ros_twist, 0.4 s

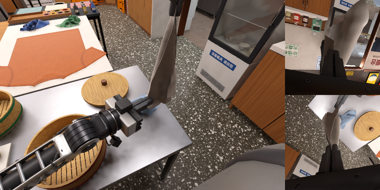R 384 -229 1229, 11 -5 -99, 48 88 1, 2. L 355 -160 988, 28 -95 -16, 96 28 1, 2. Base. Head -24 48. Camera 112 -32 1321, 61 -27 -74, -41 -91 0

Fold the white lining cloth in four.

right_twist: {linear: {x: -0.022, y: -0.028, z: 0.007}, angular: {x: 0.22, y: 0.14, z: -0.31}}
right_gripper: {position: 0.000}
left_twist: {linear: {x: -0.021, y: 0.047, z: 0.055}, angular: {x: 0.41, y: 0.07, z: -0.07}}
left_gripper: {position: 0.000}
cmd_vel: {linear: {x: 0.000, y: 0.000}, angular: {z: 0.000}}
head: {pan: 0.00, tilt: 0.00}
